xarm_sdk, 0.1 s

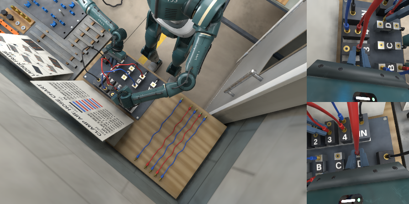R 446 -102 90, 59 5 -80, 9 -100 0, 13. L 545 15 80, -11 -60 -79, -98 17 0, 12. Base. Camera 640 366 1208, -15 -12 -98, -62 79 0
right.set_servo_cartesian([446.1, -101.8, 90.4, -179.8, -36.6, 5.0])
right.set_gripper_position(99)
left.set_servo_cartesian([544.5, 14.9, 79.5, 179.9, -37.7, -99.9])
left.set_gripper_position(94)
base.move(0.0, 0.0, 0.0)

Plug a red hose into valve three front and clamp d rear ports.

right.set_servo_cartesian([446.9, -101.2, 88.5, -179.8, -36.6, 5.0])
right.set_gripper_position(0)
left.set_servo_cartesian([544.9, 12.8, 77.5, 180.1, -37.6, -99.9])
left.set_gripper_position(2)
base.move(0.1, 0.1, 0.0)
